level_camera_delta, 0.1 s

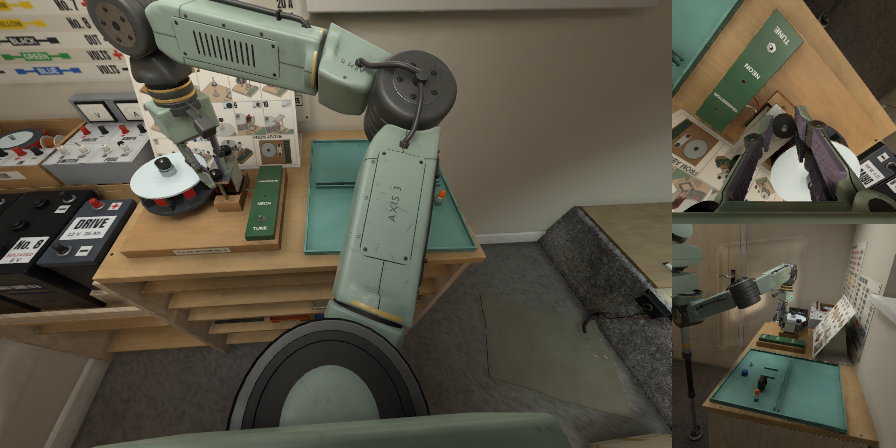R -255 321 392, 0 100 -1, -67 0 -74, 26. Base. Head -3 52. Camera 466, 0 78 62, 100 0 0

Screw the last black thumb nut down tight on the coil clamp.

R500500500500500500514 B500500500 E501499
